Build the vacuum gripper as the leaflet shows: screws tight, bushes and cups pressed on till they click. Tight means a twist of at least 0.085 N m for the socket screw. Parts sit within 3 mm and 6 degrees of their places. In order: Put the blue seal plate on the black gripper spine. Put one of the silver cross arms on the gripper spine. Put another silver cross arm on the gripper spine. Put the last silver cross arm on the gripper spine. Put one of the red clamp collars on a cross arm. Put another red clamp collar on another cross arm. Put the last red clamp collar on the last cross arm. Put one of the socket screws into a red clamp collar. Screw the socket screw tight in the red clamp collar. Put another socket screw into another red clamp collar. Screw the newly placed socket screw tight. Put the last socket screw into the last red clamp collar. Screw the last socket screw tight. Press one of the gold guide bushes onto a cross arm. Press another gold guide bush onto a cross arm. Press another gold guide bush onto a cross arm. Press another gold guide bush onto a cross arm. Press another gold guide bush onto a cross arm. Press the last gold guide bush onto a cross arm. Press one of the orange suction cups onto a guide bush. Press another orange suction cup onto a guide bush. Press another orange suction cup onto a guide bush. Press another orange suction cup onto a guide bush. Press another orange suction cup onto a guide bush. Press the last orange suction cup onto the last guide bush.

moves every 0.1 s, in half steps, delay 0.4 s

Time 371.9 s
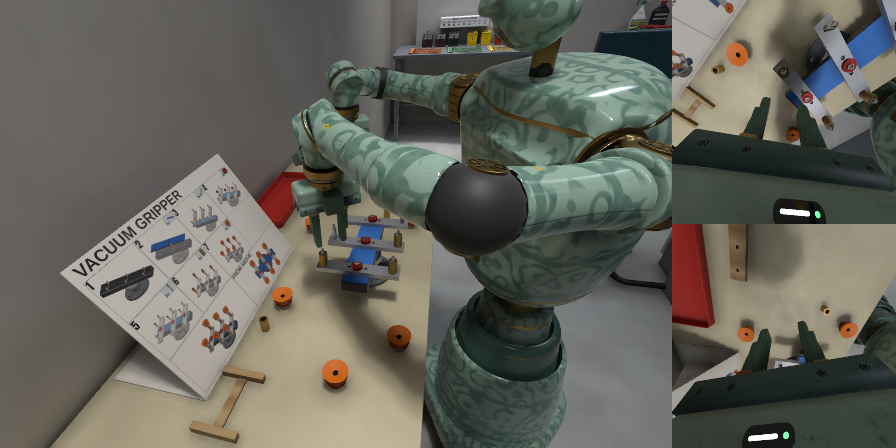C533 R504599468500600501598500520038e531560533 L494596382498600502594501534038e534543320

R531508422498466499500 L558498415
R536510426500466500500 L557500417
R539508429500466500500 L558502415
R544508433498466499500 L556504414496500499500
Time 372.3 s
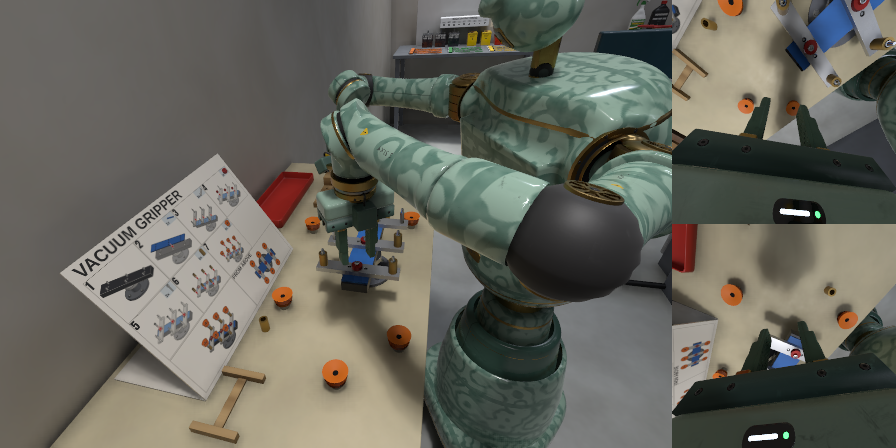C533 R507601449500600501589500545038e518561519 L506593363499600502594501534038e547542303

R541506443498472499500 L555504416
R530504460500480500500 L557506417
R519502477500488500500 L557506417
R510500491498494499500 L554506418
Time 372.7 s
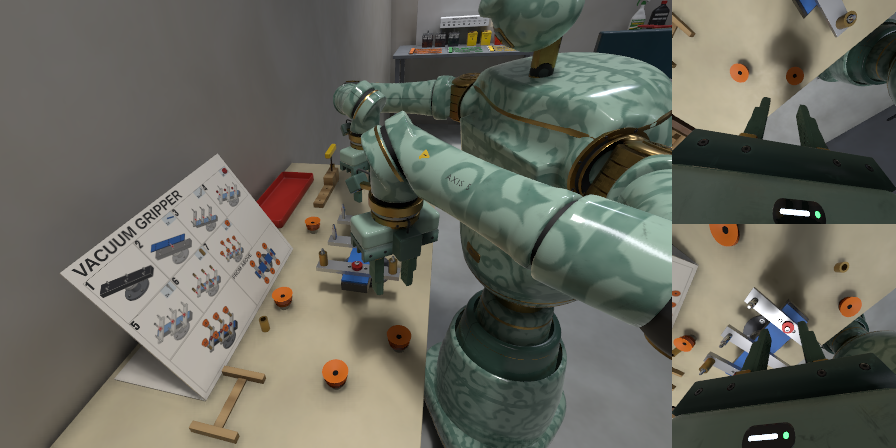C533 R515603433500600501574500567038e510562503 L519593345499600502594500534038e565545288

L546508430
L534506449
R499500502 L522504470
L509502488
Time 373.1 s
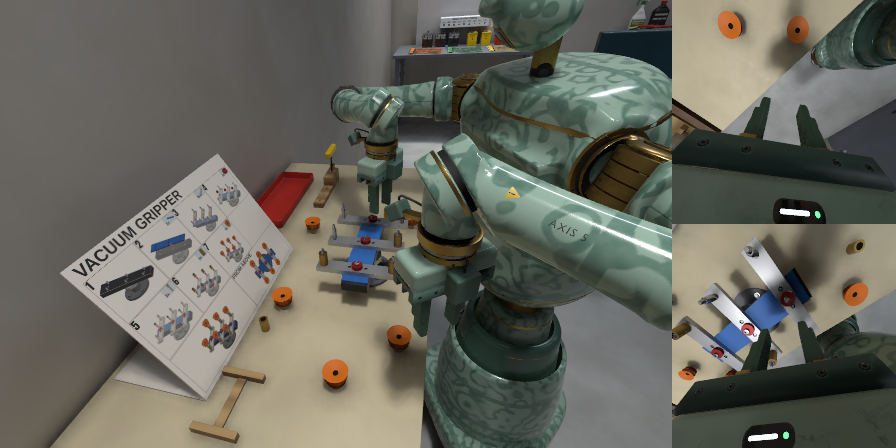C533 R522604423499600501562499578038e506563492 L531594326499600501594501534038e586550279

hold
hold
hold
B499497496
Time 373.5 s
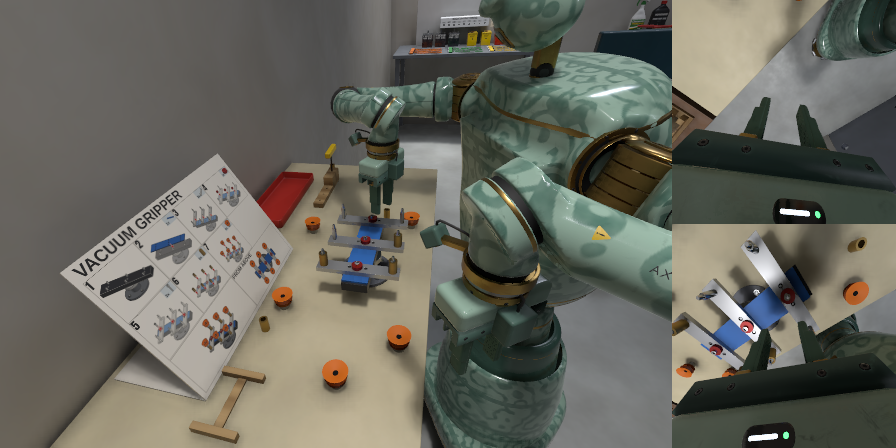C533 R522604423500600500561500579038e506563492 L539596314499600501594500534038e599555277

B496487482
B492476464
B489468451
B487465446
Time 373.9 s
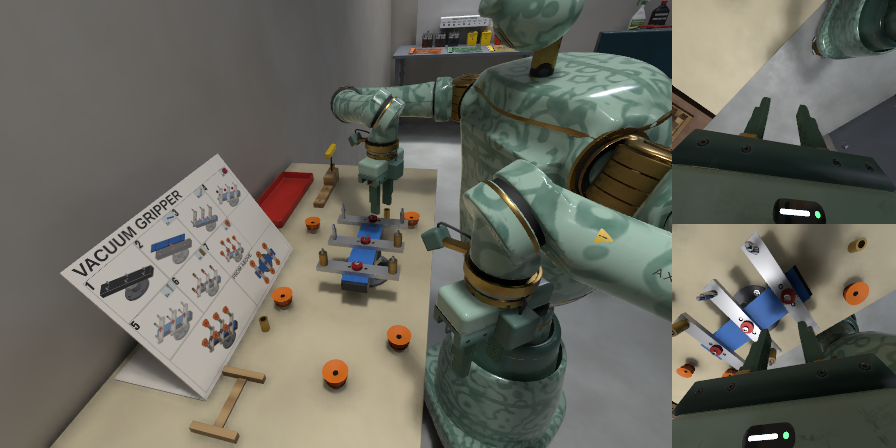C533 R522604423500600500562500579038e506563492 L539596314500600500594500534038e599555277

B488467450
B491473460
B495484476
hold
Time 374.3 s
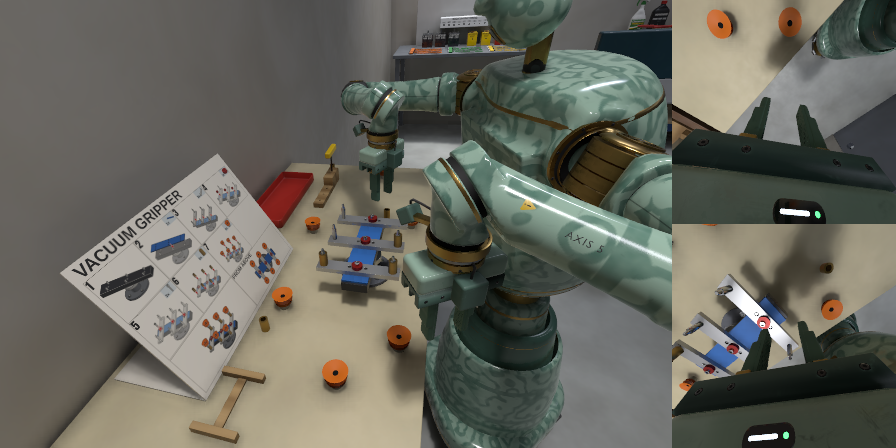C533 R524604442500600500569500572038e516563512 L531596332500600500597500525038e587555289

hold
hold
hold
hold
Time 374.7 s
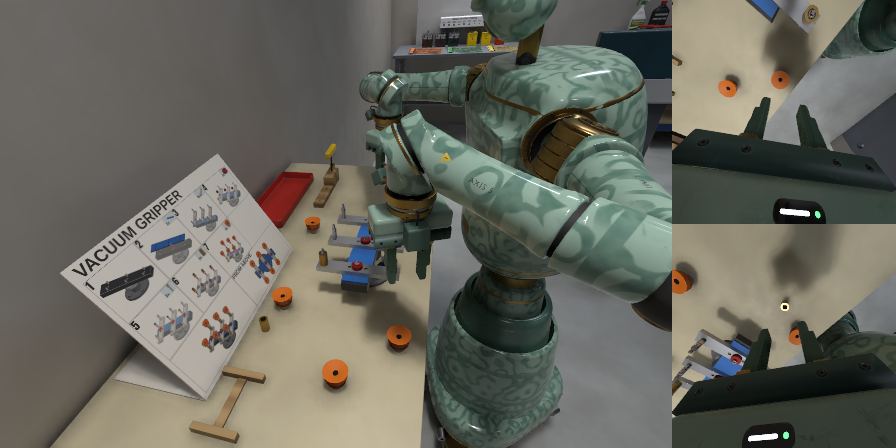C533 R530604465500600500577500564038e530563535 L524595355500600499599500513038e574555305

hold
hold
R502518501
R502538501
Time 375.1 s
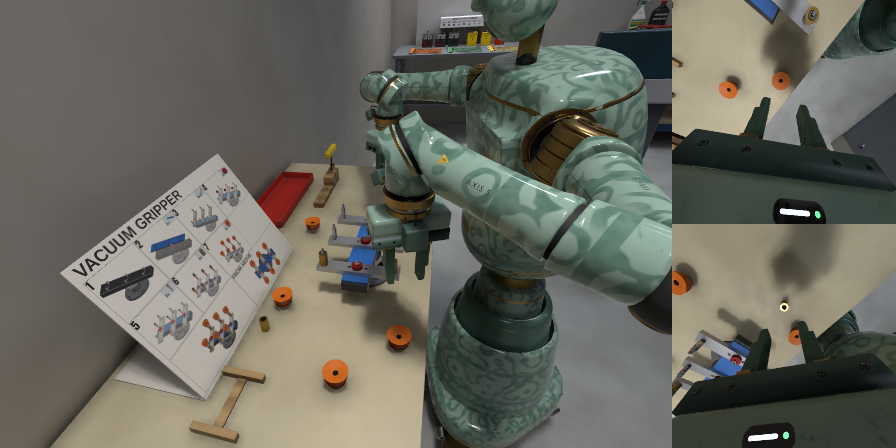C533 R530604464500600500577500563038e530563535 L523596354500600500599500513038e574555305

R500560500
R501576498
R501584498
R503582499
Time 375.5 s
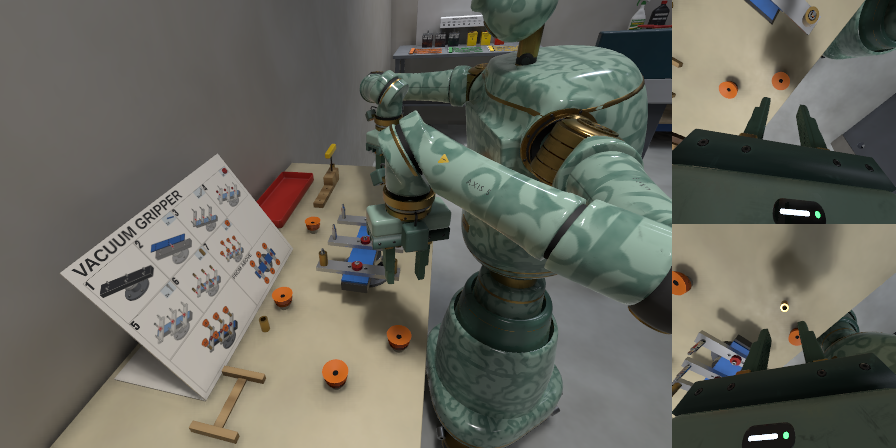C533 R530606464500600500577500563038e530564535 L523596354500600500599500513038e574555305

R502566501
R500548500
R502534501
R502524501
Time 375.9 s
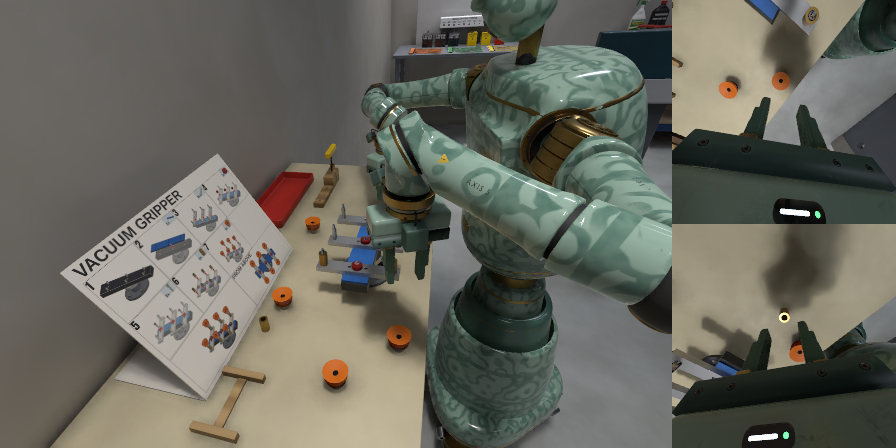C533 R530622464500600500577500563038e532574536 L523596354500600500599500513038e574555305

R500512500
R500502500
hold
hold
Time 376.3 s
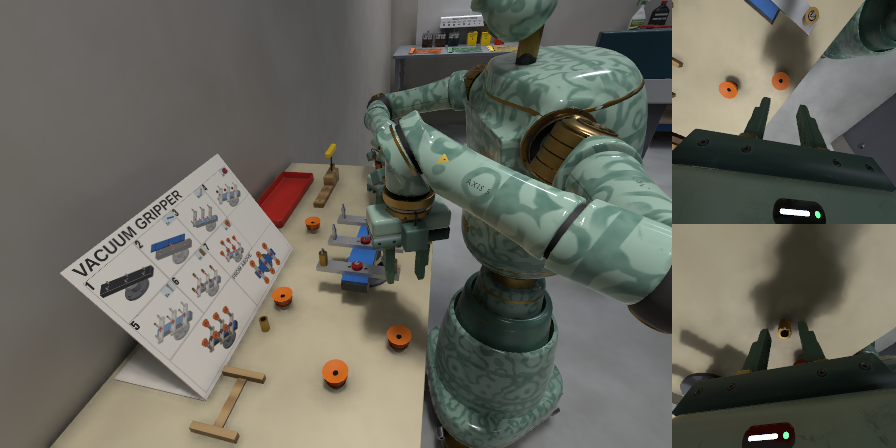C533 R530634464500600500577500563038e534581536 L523596354500600500599500513038e574555305

hold
hold
hold
R501498503
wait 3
R500500500500500500462
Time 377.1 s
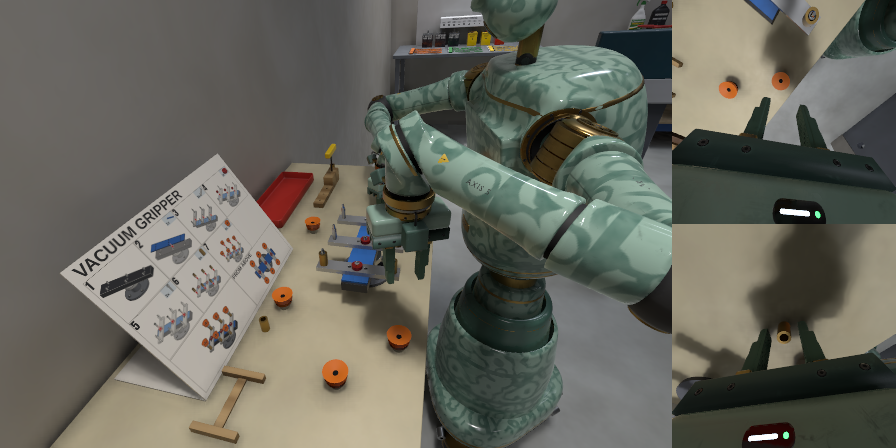C533 R531636464500600500577500563038e534582536 L523596354500600500599500513038e574555305

hold
hold
hold
R503486499
R503462499500498500500
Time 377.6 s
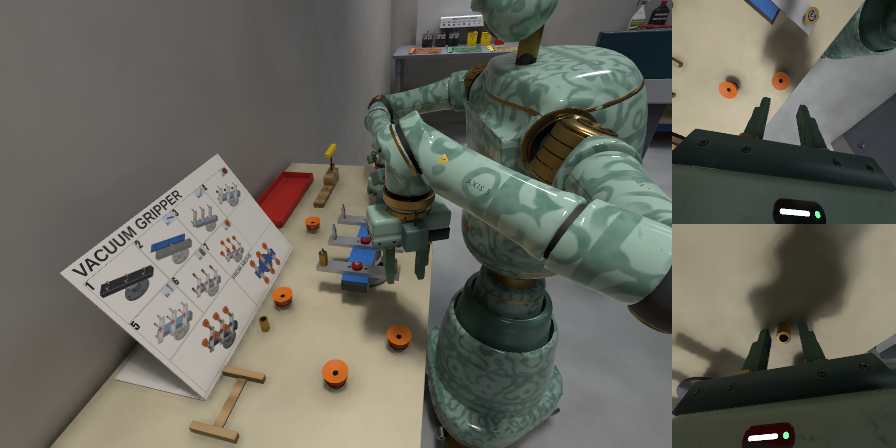C533 R530636464500600500577500563027e534582537 L523596354500600500599500513038e574555305

R501434492500494500500
R503412480500492500500
R505404463500490500500
R506410445500488500500
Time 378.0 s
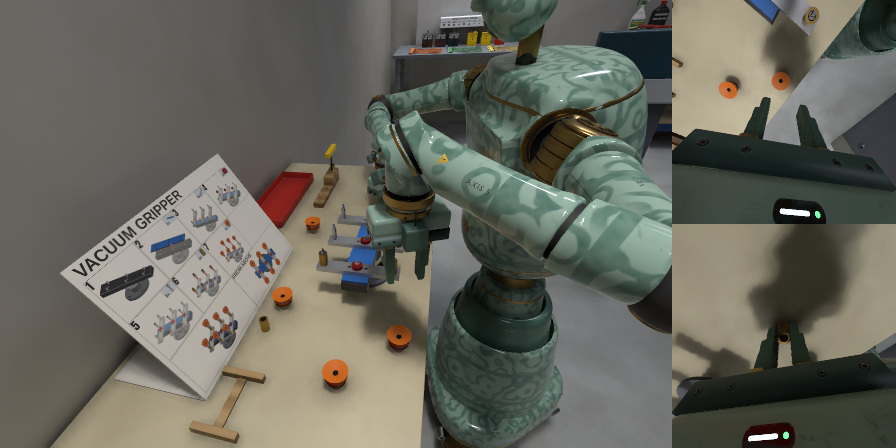C533 R531635464500600500577500563017e534581536 L523596354500600500599500513038e574555305

R509422426501488498500
R511436414501490498500
R512450406500490500500
R512462400497488501500
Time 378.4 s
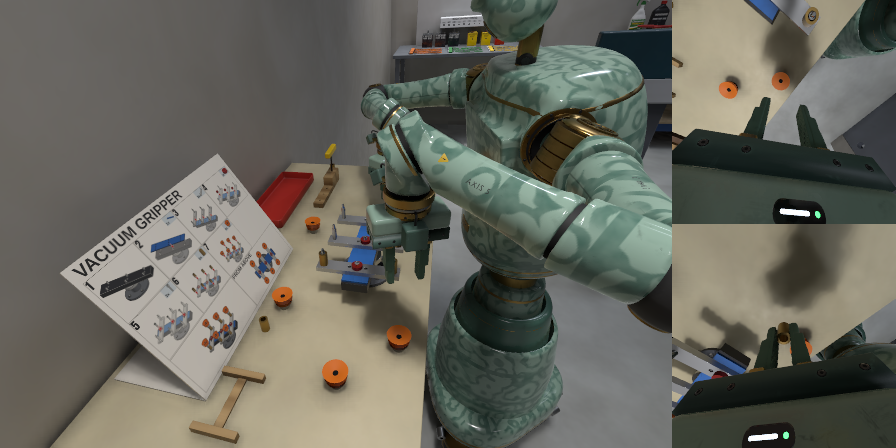C533 R531617460499600500573501568017e529570532 L523596354500600500599500513038e574555305

R512474411497490501500
R508484433497494501500
R504492461497496501500
R501498485
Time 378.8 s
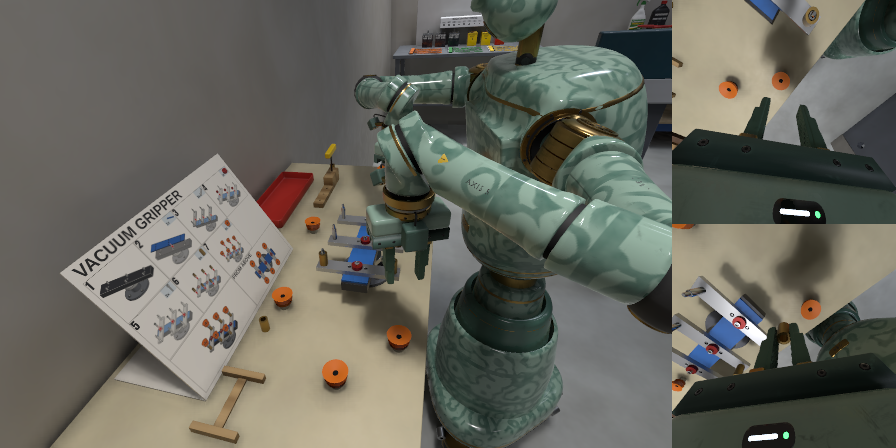C533 R533602441500600501567499574017e523560511 L523596354500600500599500513038e574555305

R501500498
hold
hold
hold
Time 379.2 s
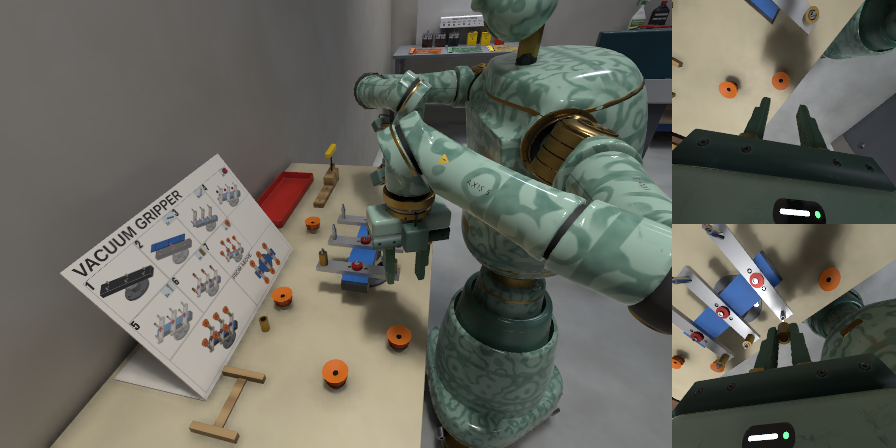C533 R535598426500600500563500578017e522556496 L523596354500600500599500513038e574555305

R499518502502500501500
R499536504
R499538502502500501500
R499532502
R502524501
